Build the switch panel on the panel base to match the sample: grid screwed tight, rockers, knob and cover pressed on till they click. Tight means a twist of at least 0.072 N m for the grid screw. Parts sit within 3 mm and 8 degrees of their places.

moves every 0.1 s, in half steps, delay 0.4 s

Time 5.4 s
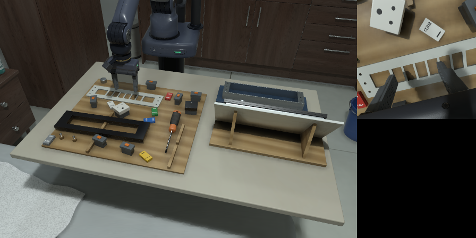C540 R448664490500600500403500523070e466551552

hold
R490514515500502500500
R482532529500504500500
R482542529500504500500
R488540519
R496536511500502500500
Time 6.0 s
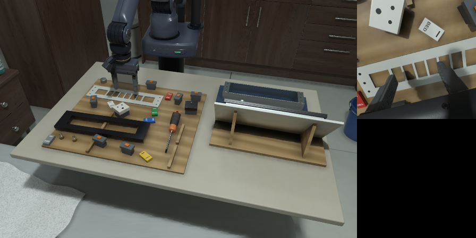C540 R448664490500600500403500523070e466551552

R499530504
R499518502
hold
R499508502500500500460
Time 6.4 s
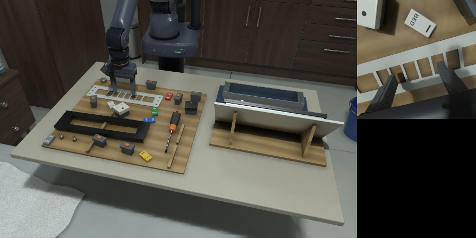C540 R444672495500600500403500525070e463553551

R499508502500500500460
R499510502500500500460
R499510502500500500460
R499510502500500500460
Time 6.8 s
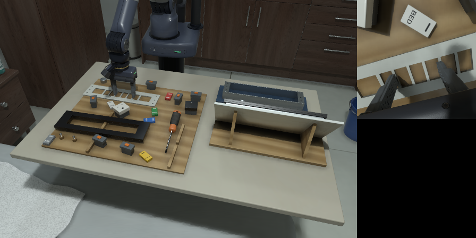C540 R444675496500600500403500526070e462555550

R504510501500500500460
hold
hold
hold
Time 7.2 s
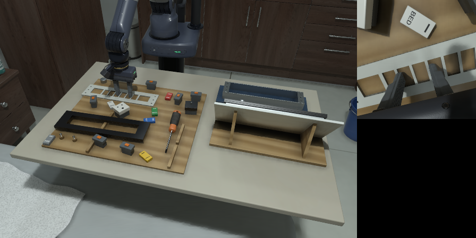C540 R444675496500600500403500526040e462555550

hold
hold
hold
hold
